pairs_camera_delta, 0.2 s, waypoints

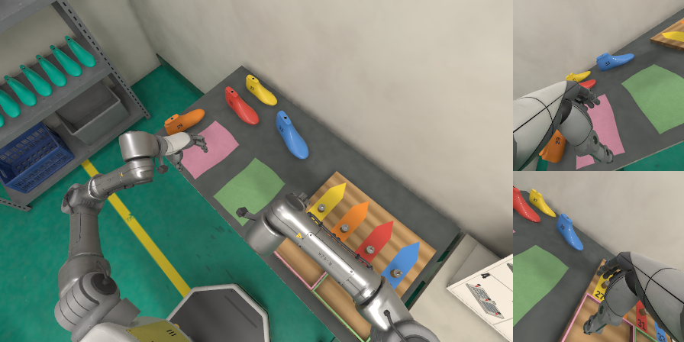R 88 130 835, 2 36 93, 67 -70 25, 93, tips 10 -3 134, 25 105 136, 6 107 135, -11 106 131. L -223 -43 954, 11 45 89, -67 69 -26, 92, tips 10 3 134, 25 -104 135, 6 -107 135, -11 -106 131. Base. Camera 978, -7 -40 -91

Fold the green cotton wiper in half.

R: position x=-18 y=-13 z=+21 rotation rx=+1.9 ry=-1.3 rz=+1.0 grip=-11 thumb thumb_x=+1 thumb_y=+7 thumb_z=+0 index index_x=+0 index_y=-3 index_z=+0 middle middle_x=+0 middle_y=-8 middle_z=+0 ring ring_x=+0 ring_y=-5 ring_z=+0 | L: position x=+34 y=+8 z=+4 rotation rx=-0.9 ry=+1.9 rz=-0.2 grip=-10 thumb thumb_x=+1 thumb_y=-6 thumb_z=+0 index index_x=+0 index_y=+6 index_z=+0 middle middle_x=+0 middle_y=+7 middle_z=+0 ring ring_x=+0 ring_y=+5 ring_z=+0 | base forward=+0 left=+0 turn_left=+0.0
